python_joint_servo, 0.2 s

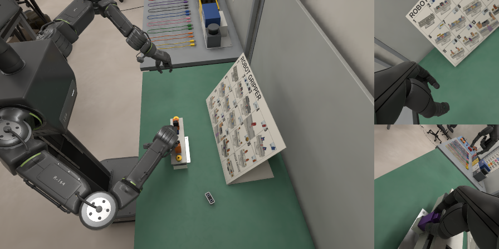R joints 61 41 -81 99 91 -54 -42, 458 -61 105, 0 0 -100, -2 100 0, 8, tips 13 25 105, 13 52 106, 6 38 53, -8 36 47, -18 35 42. L joints 108 74 -123 129 48 -57 71, 466 275 201, 0 0 -100, -100 -1 0, 18, tips 13 -18 105, 13 -61 106, 5 -37 62, -8 -34 55, -18 -33 50. Torso joints 800. Base. Camera 561 -533 912, -2 56 -83, 100 -7 -7
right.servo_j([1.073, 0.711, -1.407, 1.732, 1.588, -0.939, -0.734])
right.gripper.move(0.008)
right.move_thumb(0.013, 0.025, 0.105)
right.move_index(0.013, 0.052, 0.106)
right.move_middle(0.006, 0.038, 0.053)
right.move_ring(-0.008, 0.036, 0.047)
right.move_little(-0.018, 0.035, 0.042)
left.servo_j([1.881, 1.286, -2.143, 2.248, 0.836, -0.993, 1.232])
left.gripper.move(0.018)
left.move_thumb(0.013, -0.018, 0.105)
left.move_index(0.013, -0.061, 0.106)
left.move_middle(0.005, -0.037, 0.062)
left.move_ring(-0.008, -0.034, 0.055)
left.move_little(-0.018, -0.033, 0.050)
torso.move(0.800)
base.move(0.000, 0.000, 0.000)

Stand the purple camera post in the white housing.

right.servo_j([1.068, 0.712, -1.409, 1.730, 1.586, -0.935, -0.738])
right.gripper.move(0.000)
right.move_thumb(0.014, 0.034, 0.102)
right.move_index(0.014, 0.042, 0.103)
right.move_middle(0.006, 0.037, 0.053)
right.move_ring(-0.009, 0.036, 0.046)
right.move_little(-0.018, 0.035, 0.043)
